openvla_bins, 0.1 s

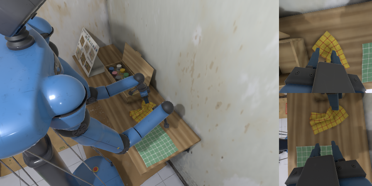R 90 153 1236, -26 32 91, 81 -43 39, 40. L 50 47 1387, 24 62 74, 18 72 -66, 40. Base. Camera 1900, -1 -71 -71

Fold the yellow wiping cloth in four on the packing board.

119 127 133 119 127 116 107 131 127 128 128 136 140 109 128 128 128
